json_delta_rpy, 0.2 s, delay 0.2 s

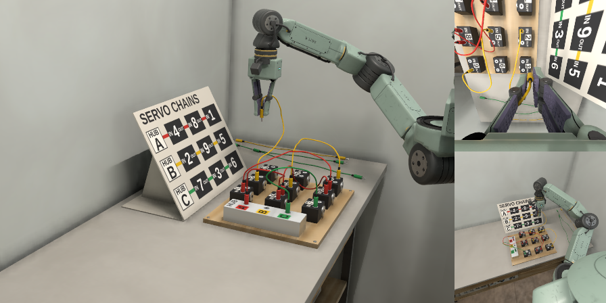R 717 -28 237, 0 0 -100, 100 0 0, 9. Base. Camera 175 1448 604, 38 -87 -30, -91 -41 3

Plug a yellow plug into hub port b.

{"arm": {"position": {"x": -12.4, "y": 35.5, "z": 0.3}, "rotation": {"roll": -0.2, "pitch": 0.0, "yaw": 0.9}, "grip": 0.04}}
